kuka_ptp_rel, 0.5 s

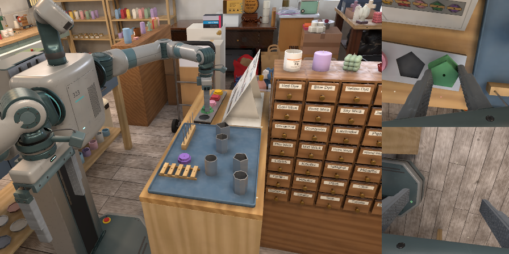R joints 99 94 -66 135 -66 113 -134, 306 -471 238, 0 0 -100, 0 -100 0, 128. L joints 79 69 -77 115 88 -94 56, 512 407 78, 0 0 -100, 18 -98 0, 45. Torso joints 683. Camera 703 -872 715, -18 85 -50, 98 18 -6

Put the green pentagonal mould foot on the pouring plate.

R: PTP_REL {A1 -0.03, A2 -0.04, A3 -0.03, A4 -0.06, A5 -0.05, A6 -0.02, A7 -0.03}
L: PTP_REL {A1 -3.05, A2 4.17, A3 0.17, A4 -3.81, A5 -1.44, A6 3.26, A7 -8.40}
L: GRIP(35.1)
